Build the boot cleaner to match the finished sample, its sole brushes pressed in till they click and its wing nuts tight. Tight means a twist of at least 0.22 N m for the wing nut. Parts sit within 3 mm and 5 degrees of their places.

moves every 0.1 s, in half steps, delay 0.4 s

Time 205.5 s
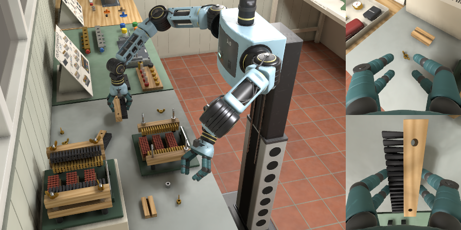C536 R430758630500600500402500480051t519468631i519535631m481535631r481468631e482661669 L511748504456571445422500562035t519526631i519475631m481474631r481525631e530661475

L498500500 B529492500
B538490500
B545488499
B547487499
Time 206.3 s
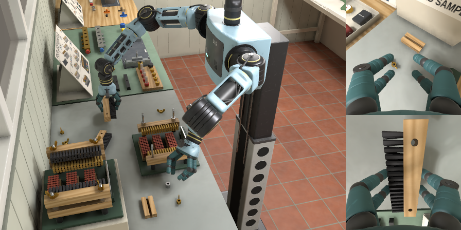C536 R413758631500600500402500480051t519468631i519535631m481535631r481468631e465662669 L495748504456571445422500563035t519526631i519475631m481474631r481525631e514661476

hold
hold
hold
hold
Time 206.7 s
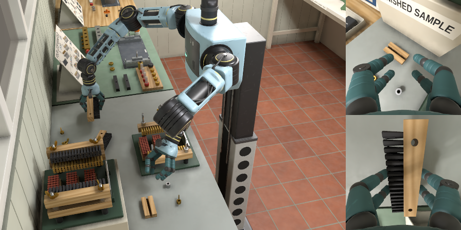C536 R395759631500600500402500480051t519468631i519535631m481535631r481468631e448661670 L476748505456571445422500563035t519526631i519475631m481474631r481525631e496661476

hold
hold
R500500500
hold
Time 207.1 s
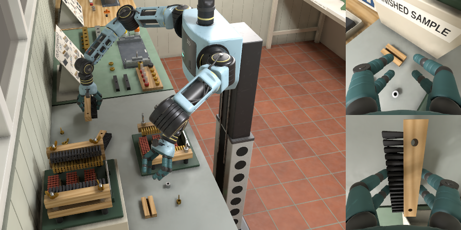C536 R394758631500600500402500480051t519468630i519535631m481535631r481468631e445661671 L476748505456571445422500563035t519526631i519475631m481474631r481525631e494661476

hold
hold
hold
hold
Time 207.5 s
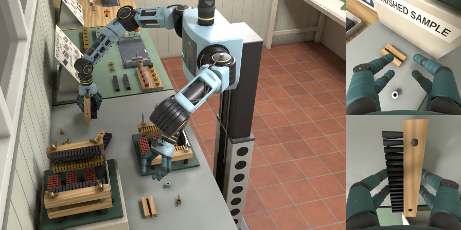C536 R393759631500600500402500480051t519468630i519535631m481535631r481468631e445661670 L474748505456571445422500563035t519526631i519475631m481474631r481525631e494661476

R516478488500516500500 L520504510500508500500e512518494
R536454472500534500500 L542512522500520500500e530540484
R566430448500550500500 L560530532500540500500e568568468
R590420430500558500500 L566546532500556500500e598574460
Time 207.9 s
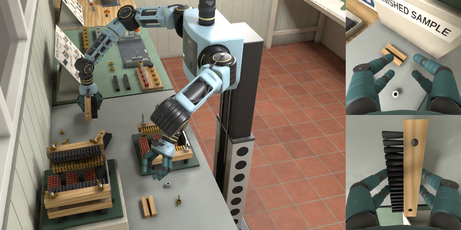C536 R394758631500600500402500480051t519468630i519535631m481535631r481468631e445661670 L475748505456571445422500563035t519526631i519475631m481474631r481525631e494661476

R610418416500560500500 L556550524500554502500e598560464
R622420411500562500500 L542544516500544502500e574538476
R628428409500562498500 L522530510500528502500e542518486
R630434411500560498500 L510516506
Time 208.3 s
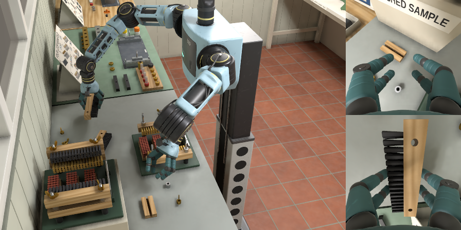C536 R398753628500600500400500495051t519468630i519535631m481535631r481468631e446657673 L479750508451571450429500570035t519526631i519475631m481474631r481525631e498667474

R634442413500560498500
R638450413500560498500
R642458415500560498500
R640466417498560498500
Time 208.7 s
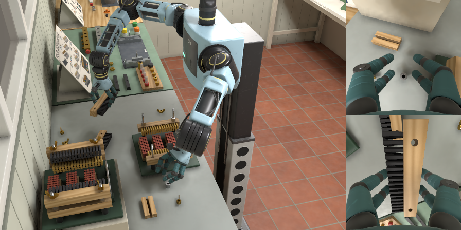C536 R417739613499600500405499531051t519468630i519535631m481535631r481468631e447649675 L487758512439571464449500586035t519526631i519475631m481474631r481525631e511676470

R640476423498562498500
R638486427498562498500e476498406
R630496435500562498500
R618506445500560498500
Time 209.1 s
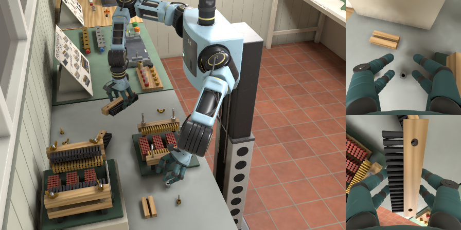C536 R440730598499600500421499562051t519468630i519535631m481535631r481468631e444645668 L487758513438571465451500587035t519526631i519475631m481474631r481526631e512676470

R594516458498554498500
R566520472498546498500
R538516486498530498500
hold
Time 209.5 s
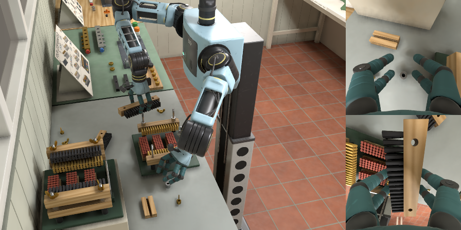C536 R462727586499600500448499586051t519468630i519535631m481535631r481468631e440644653 L487758512438571466451500587035t519526631i519475631m481474631r481526631e512676470

hold
hold
hold
hold
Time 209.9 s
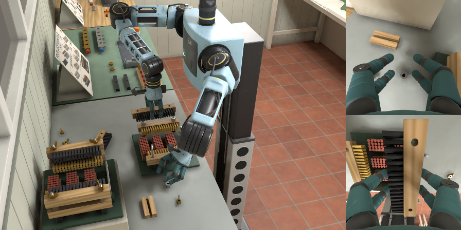C536 R475730580500600500474499597051t519468630i519535631m481535631r481468631e439648641 L487758512438571466451500587035t519526631i519475631m481474631r481526631e512676470

hold
R502498504 L500498504
R500500506 L500498506
hold
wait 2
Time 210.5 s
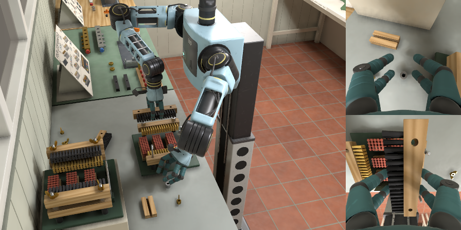C536 R476731579500600500476500597051t519468630i519535631m481535631r481468631e439649641 L487758512438571466451500587035t519526631i519475631m481474631r481526631e512676470

hold
R508500520 L502516500e508512500
R514502540 L502534500e516524502
R520502554 L502546502e522532504
R520502556502498500500 L502546502e524532506
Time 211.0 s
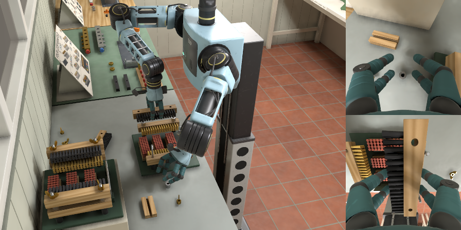C536 R475731580500600500476500597051t519468630i519535631m481535631r481468631e439649641 L487758513438571466452500587035t519526631i519475631m481474631r481526631e512676470

R514506540 L502536502e522524504
R508512522 L504526502e518518502
R504518508
R502520502 L502506500
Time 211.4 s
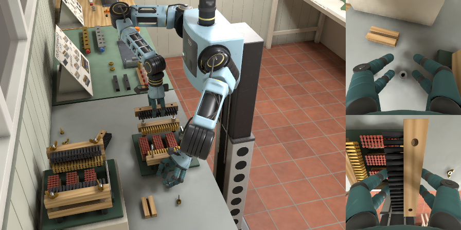C536 R477731586500600500476500597051t519468630i519535631m481535631r481468631e439649645 L487764513438571465451500587035t519526631i519475631m481474631r481526631e514679471

R502514502
hold
hold
hold
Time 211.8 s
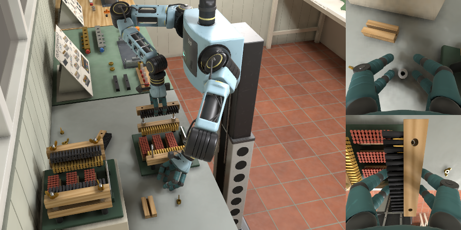C536 R479734590500600501475499597051t519468630i519535631m481535631r481468631e439649648 L487768513438571465451500587035t519526631i519475631m481474631r481526631e517683471

Lt500495500i500506500m500506500r500494500
Lt500497500i500503499m500503499r500497499
Lt500491498i500514496m500515496r500486496
Lt500496500i500504500m500505500r500496500
Lt500497501i500502501m500503501r500498501
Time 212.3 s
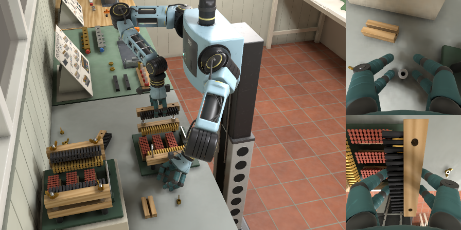C536 R479735590500600501475499597051t519468630i519535631m481535631r481468631e439650648 L487768513438571466451500587035t519526631i519475631m481474631r481526631e517683471

Lt500498501i500501502m500496502r500504502
Li500501500m500500501r500501500
Lt500491497i500513495m500515495r500486495
Lt500498500i500502500m500504500r500496500
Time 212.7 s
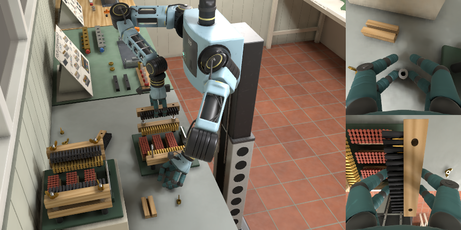C536 R479735590500600501475499597051t519468630i519535631m481535631r481468631e439650648 L487768513438571466451500587018t519518630i519484629m481484629r481517629e517683471

Lt500496499i500507498m500508497r500493498
R502502502 L502498502t500491496i500513494m500518492r500483493
R502512502 L502492502t500488494i500518491m500522489r500479490
R502522502 L502484502t500505503i500492504m500499501r500499501e516494492
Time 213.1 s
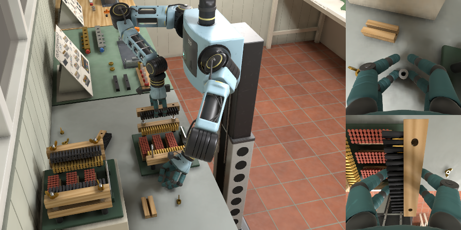C536 R479735590500600501475499597051t519468630i519535631m481535631r481468631e439650648 L487768513438571466451500587008t519513630i519489629m481485631r481516630e517683471

R502524502 L502468502t500507504e530488484
R502520502 L502454502t500506503i500490504e542482478
L502446502r500497500e546480478
R502504502 L500446502r500497500e544478478
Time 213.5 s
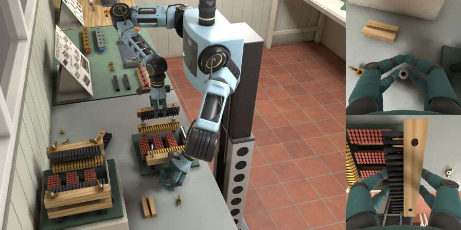C536 R478736590500600501475499597051t519468630i519535631m481535631r481468631e439651647 L487768513438571466452500587000t519508628i519496626m481486630r481515630e517683471

L500462500m500502500
Rt500522495 L500478500m500502499r500497500
Lm500503499
Lr500497499
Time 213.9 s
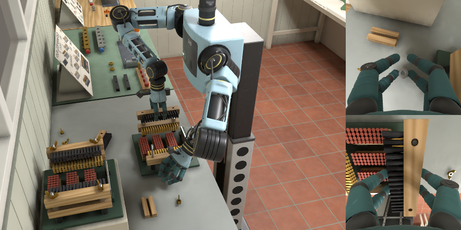C536 R479740590500600501475499597051t519468630i519535631m481535631r481468631e439653647 L487760513439571466451500587013t519514631i519486631m481484632r481516632e523681468

Lm500504499
hold
Lr500497498
R502510502 Lm500504498
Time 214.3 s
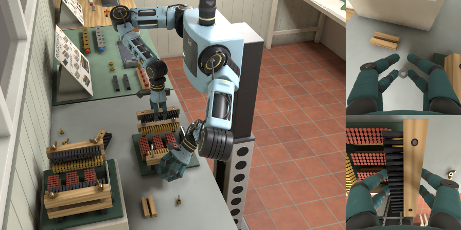C536 R478740590500600501475499597051t519468631i519535631m481535631r481468631e439653647 L487757513438571466452500587013t519514631i519485631m481484632r481516632e527679467

R502528502e500510490 Lr500496498
R502536502 Lm500505498
R502530502
R502518502
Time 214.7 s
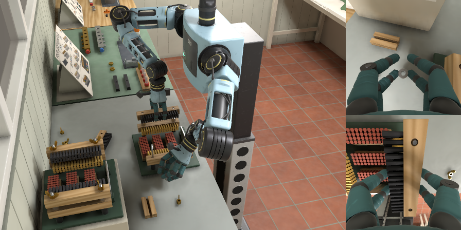C536 R479740590500600501475499597051t519468631i519535631m481535631r481468631e439653647 L487757513438571466452500587013t519514631i519485631m481484632r481516632e527679467

R502508502
Lr500495499
Lm500505499
Lm500506499
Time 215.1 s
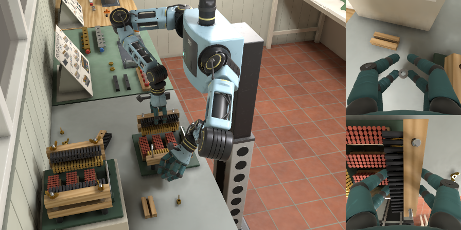C536 R478745590500600501475499597051t519468631i519535631m481535631r481468631e439655645 L487757513438571466452500587013t519514631i519485631m481484631r481516631e527679467

Lr500495498
R502502502t500517497i500471492m500472493r500528492 Lm500506498
R502500502t500506499i500490498m500490498r500510498
R502498502t500499500i500501500m500501500r500499500
R502490502t500497500i500503500m500503500r500497500 Lr500494498
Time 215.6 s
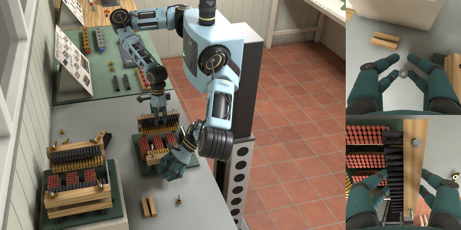C536 R479746590500600501475499597051t519468631i519535631m481535631r481468631e439656645 L487757513438571466452500587013t519514631i519485631m481484631r481516632e527679467

R500480502t500495500i500504500m500504500r500495500 L500498500500496500500m500506498
R492464500500494500500t500486500i500513500m500513500r500486500 L486486492500480500500
R478452498500484500500t500488500i500510500m500510500r500488500 L470472480500460500500
R444450494500470500500t500493500i500505500m500506500r500492500 L452450472500440500500r500493498
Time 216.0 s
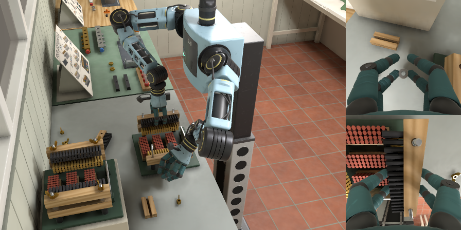C536 R479746590500600501475499597054t519467631i519537631m481537631r481466631e439656645 L487757513438571466452500587013t519514631i519485631m481485631r481516631e527679467

R410456488500458500500m500501500 L440432472500430500500
R380470481500452500500 L436418486500426500500m500506497
R370482477498450500500 L442414508500430500500e414512536
R388494479498458500500 L458428530502446498500m500507497e370468545
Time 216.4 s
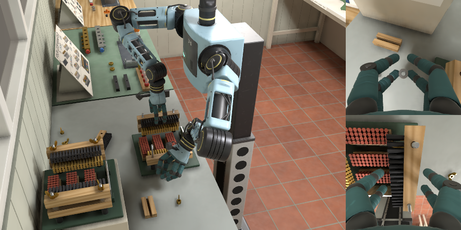C536 R477741589500600501472499596076t519455631i519546631m481546631r481456631e439652646 L485755511442571460443500582013t519514631i519485631m481485631r481516631e526679467

R416502484498468502500 L476442534498462500500r500493497e360434543
R436508488500474502500 L486454532496472500500m500507498e376426545
R446510490500478502500 L492460528496476500500e404434546
R448510490500478502500 L494464532498478498500e422444546
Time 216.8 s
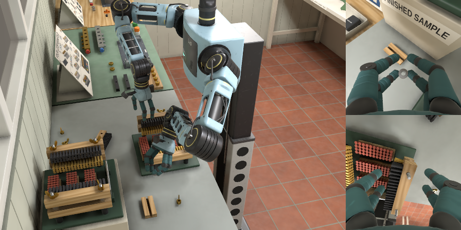C536 R460735586500600501449499586078t519453631i519547631m481547631r481453631e440646652 L475743507462571441415499553013t519515631i519485631m481485631r481515631e516680470

R434518486498472502500 L498462552498482498500r500493498e416444564
R408534478498460502500 L504456588m500508498e402442596
R384552469498450500500 L511458612e401450620
R376570467498442500500 L517470616e415458626
